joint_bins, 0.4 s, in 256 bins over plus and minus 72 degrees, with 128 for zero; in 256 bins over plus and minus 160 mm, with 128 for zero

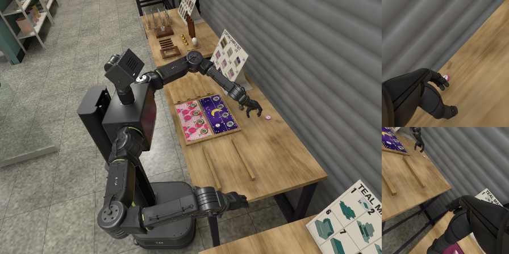R joints 115 88 -105 100 107 -65 -25, 470 -421 198, 0 0 -100, 82 57 0, 81, tips 13 -10 103, 18 89 104, 3 89 105, -11 90 102, -24 88 86. L joints 97 39 -120 84 58 -47 75, 643 236 38, 1 0 -100, -98 -18 -1, 44, tips 12 -11 105, 20 -67 106, 6 -68 105, -8 -34 56, -18 -33 50. Torso joints 694. Base. Camera 454 -870 1065, -12 71 -70, 99 4 -13

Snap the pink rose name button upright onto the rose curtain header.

128 128 128 128 128 128 128 255 128 128 128 128 128 128 128 128 128 128 128 128 128 128 128 114 110 138 78 167 141 68 138 128 128 128 128 128 128 128 128 128 128 128 128 128 128 128 129 128 128 128
